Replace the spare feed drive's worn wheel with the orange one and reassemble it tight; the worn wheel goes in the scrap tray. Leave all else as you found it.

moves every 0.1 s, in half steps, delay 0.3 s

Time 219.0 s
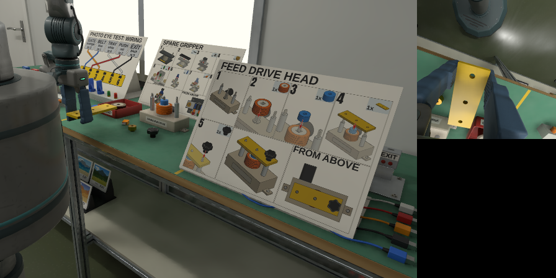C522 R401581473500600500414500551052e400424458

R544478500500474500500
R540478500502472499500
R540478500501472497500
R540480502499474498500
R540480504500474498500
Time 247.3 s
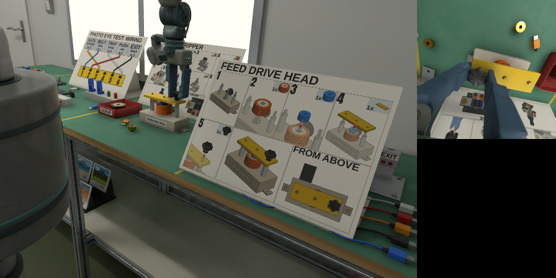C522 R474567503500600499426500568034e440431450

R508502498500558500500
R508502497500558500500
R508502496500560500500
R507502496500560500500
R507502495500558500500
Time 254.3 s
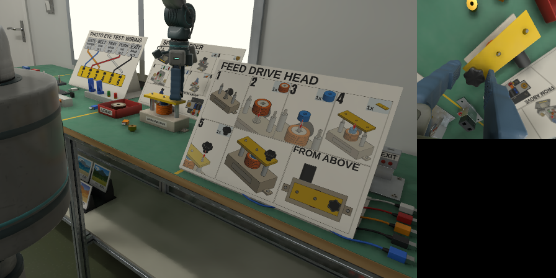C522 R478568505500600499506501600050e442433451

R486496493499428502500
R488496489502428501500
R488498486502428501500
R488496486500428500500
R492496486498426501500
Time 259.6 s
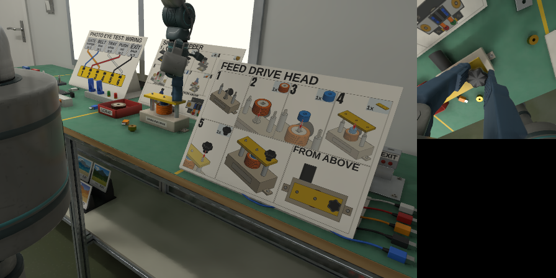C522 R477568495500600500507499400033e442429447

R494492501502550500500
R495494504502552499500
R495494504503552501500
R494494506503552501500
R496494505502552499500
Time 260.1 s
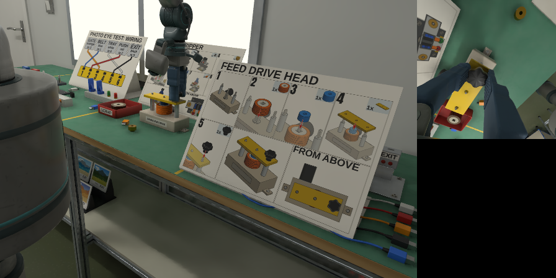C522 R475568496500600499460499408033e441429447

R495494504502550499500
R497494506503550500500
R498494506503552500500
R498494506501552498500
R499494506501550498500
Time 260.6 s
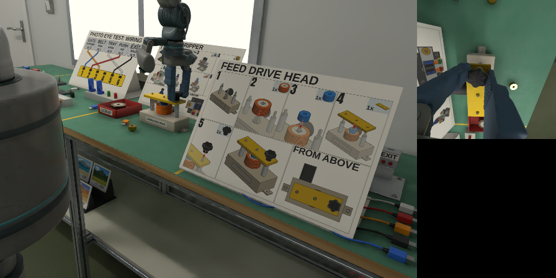C522 R474568497500600499424499435033e441429448

R500494506503550499500
R500494506502552499500
R501496506500552498500
R501496506502550498500
R502496506502550498500
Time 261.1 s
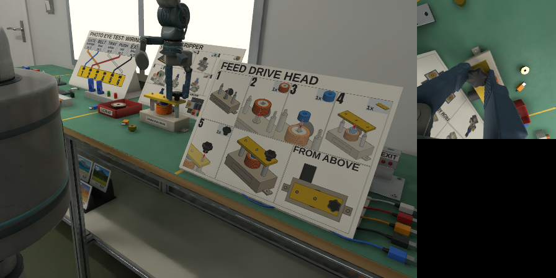C522 R473568499499600500402499482033e440429448

R503496506500550498500
R503494505500552500500
R505494503502552499500
R505494502501550497500
R505494502499550498500
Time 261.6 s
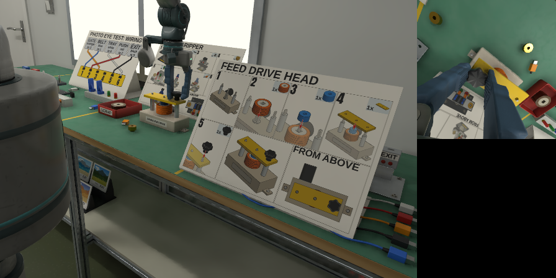C522 R473568501500600500405500530033e440430449

R506492501500550500500
R506492501500550500500
R506492500500552500500
R507492498500552500500
R508492498500550500500
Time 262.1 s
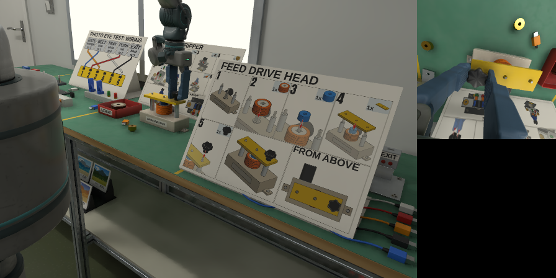C522 R474568503500600500429499571033e440431450

R508492498500550500500
R510492498500552500500
R509492497500552500500
R509492496500550500500
R509492495500550500500
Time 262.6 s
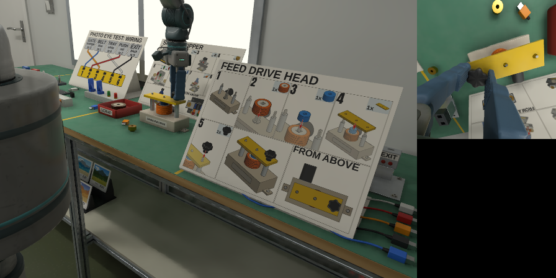C522 R476568504500600501470499595033e441432450

R508494494500550500500
R507494491500552500500
R506494491500552500500
R506492492500550500500
R507492491500550500500
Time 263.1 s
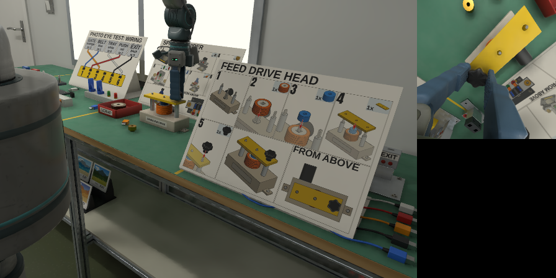C522 R478568504500600501514499599033e442433450

R506492490500550500500
R505492490500550500500
R505492491500550500500
R504492490500550500500
R503492490500552500500
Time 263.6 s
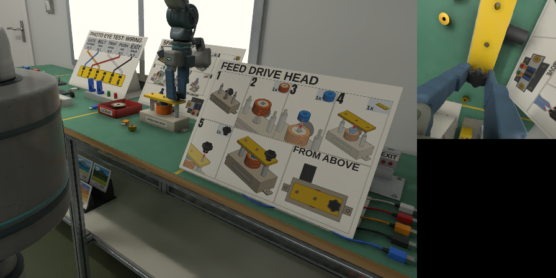C522 R480568503500600501559499581033e443433449

R502494490500552500500
R501494489500550500500
R502494490500550500500
R501494490500550500500
R500494490500544500500
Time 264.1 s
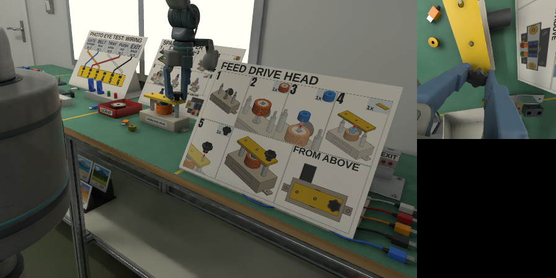C522 R481568501500600500590499544033e444432449

R499494492500536502500
R498494492500526502500
R498494494500518500500
R500494496500510502500
hold
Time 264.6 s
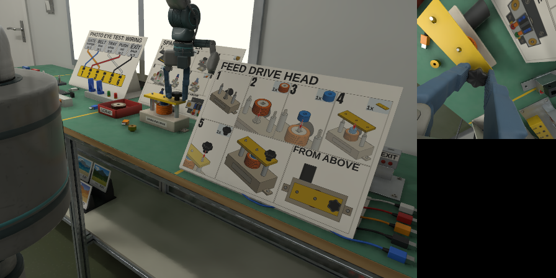C522 R482568499500600500600500498033e444432448

hold
R500494498500500500515
R500494498500500500509
hold
hold
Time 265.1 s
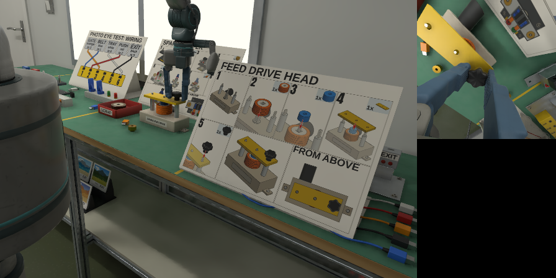C522 R482568499500600500599500489033e444432448

R496494496500498502508
R500496496
R506496497
R506496497
R506498497
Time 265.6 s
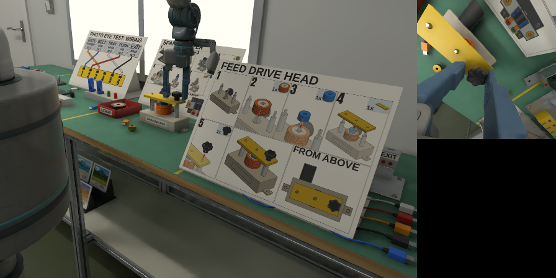C522 R482568499500600500599500489042e444431448

R502498500500490500500
R498498502500478500500
R496498506500466500500
R496496508500454500500
R496496510500442500500
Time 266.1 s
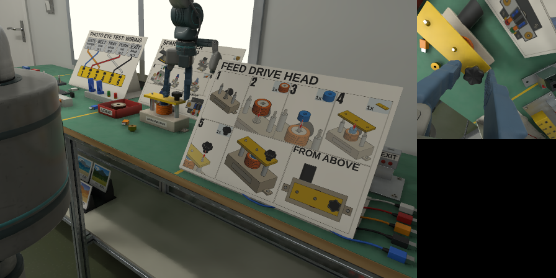C522 R483568499500600500600500495050e445432447

R494498511502432500500
R493498512502428501500
R493498512500428500500
R489498510501428498500
R488498508501426498500
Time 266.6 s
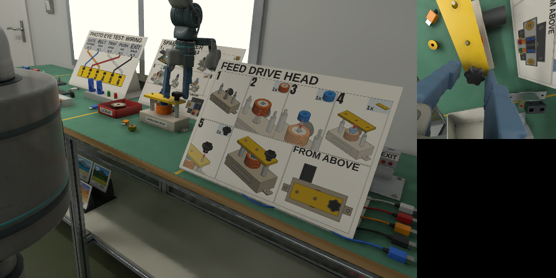C522 R482568502499600500589500545050e444433449

R487498507500426500500
R487498507501428502500
R486496503501428502500
R485496499500428500500
R485496497502428500500
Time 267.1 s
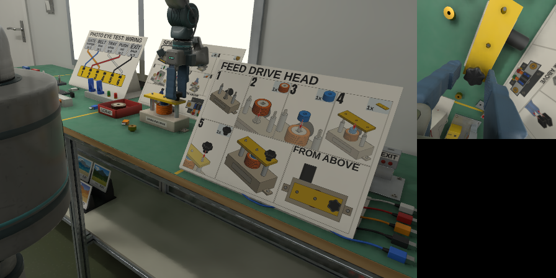C522 R480568505500600500540500592050e443434450

R484496495502428500500
R484496495500426500500
R483496493500426500500
R486496491500428500500
R488496489500428500500
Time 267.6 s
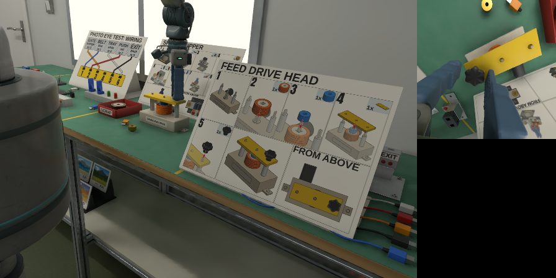C522 R476567505500600500473499596050e441432450

R486496488500428500500
R488496486500426500500
R492496483500426500500
R494496482500428500500
R497498484500428500500
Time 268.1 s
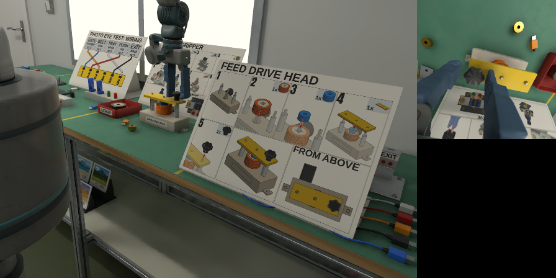C522 R472567503500600500418500557050e439430450

R500500484500428500500
R500500484500428500500
R502498482500426500500
R503498482500426500500
R505498485500428500500
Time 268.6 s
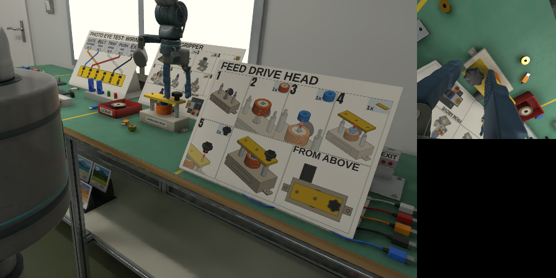C522 R471567499500600501400500492050e439428448

R506498487500428500500
R507498488500428500500
R509498489500426500500
R512498492499426499500
R514498493499428498500
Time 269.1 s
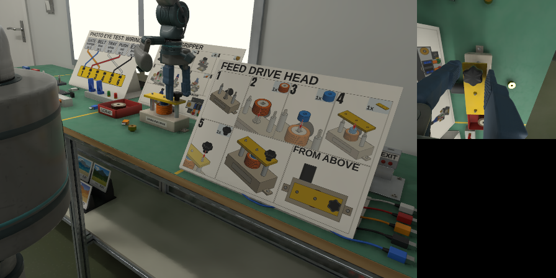C522 R473567495499600501428500430050e440427446

R516498492500428500500
R515496495502428499500
R514496497502428500500
R512496499500436500500
R510498499500448500500
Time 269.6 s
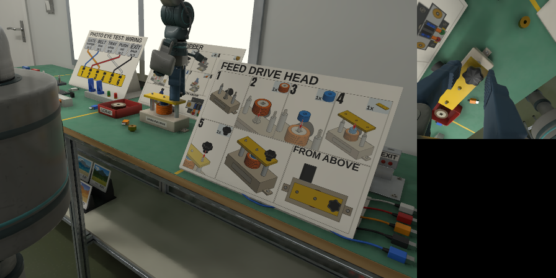C522 R477567493499600500489500401050e442428446

R506500499500462498500
R504498501501474498500
R501496503501486498500
hold
R498498499500500500500
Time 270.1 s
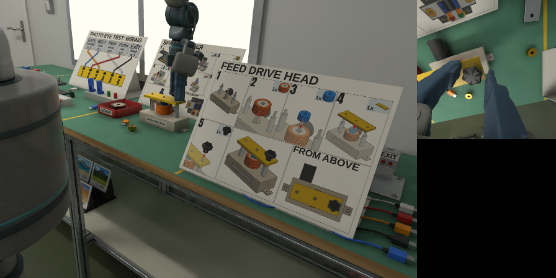C522 R480568493499600500537500407050e444428445

R499498497
hold
R498498499500500500496
R497500503
R495500506500502500490
R495500506
R496500505
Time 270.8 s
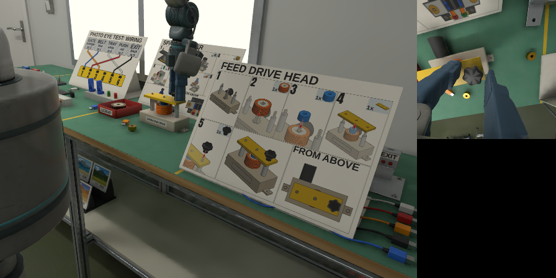C522 R480567494500600500541500409050e444429445

hold
hold
R499498497501500498493
hold
R499498497500500500500
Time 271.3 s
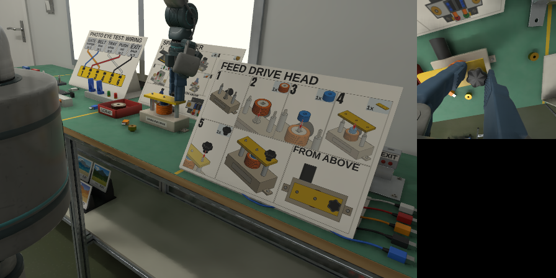C522 R479568495500600500540500409040e443430446

hold
R499498497500500500492
hold
hold
R499498497500500500504
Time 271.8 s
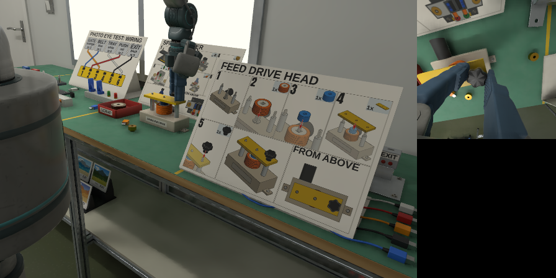C522 R479568496500600500540500409035e443429446

hold
hold
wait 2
R497498497500506500500
R497498497500516500500
R495496496500524500500
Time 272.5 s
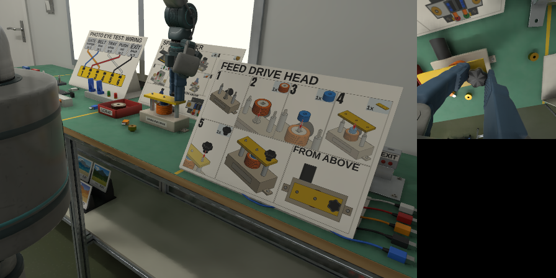C522 R479568496500600500540500409034e443430447

R493496495500532500500
R491496495500542500500
R491496496500548500500
R490496496500550500500
R490496497500550500500
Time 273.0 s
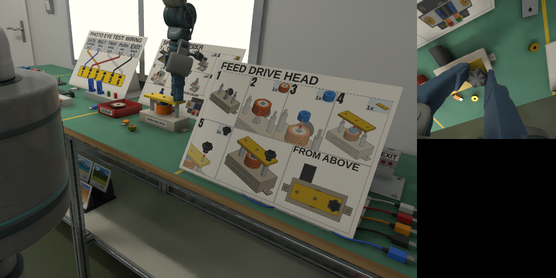C522 R478568495500600500520500402034e443429446

R492496498500552500500
R492496497500552500500
R494496499500552500500
R494496500500552500500
R494496501500552500500
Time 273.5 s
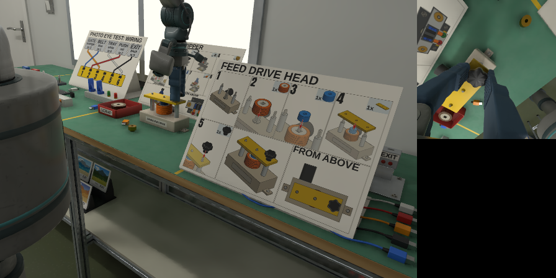C522 R476568495500600500478500403034e442429447

R494496501500550500500
R494496502500550500500
R496494501501552502500
R496496501501552501500
R497496500500552500500
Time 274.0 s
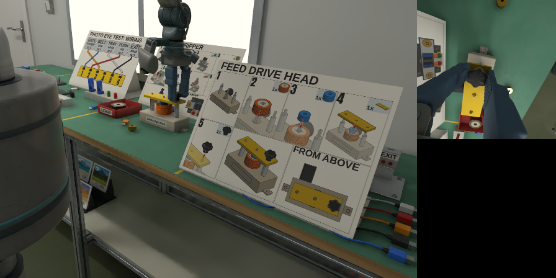C522 R475568496500600500435500424034e441428447

R499496502500552500500
R499496502500552500500
R499494502500552500500
R499494502500550500500
R502494500500538500500
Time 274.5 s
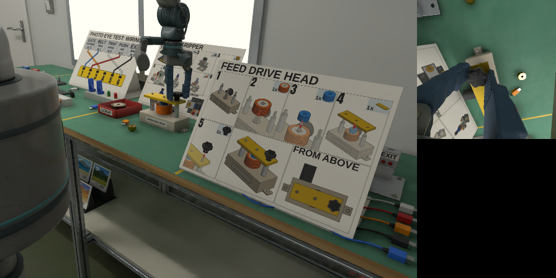C522 R473568498500600500405500467034e440429448

R502494498502526500500
R502494498502518500500
R502494498500518500500
R502494498500518500500
R502494498500520500500
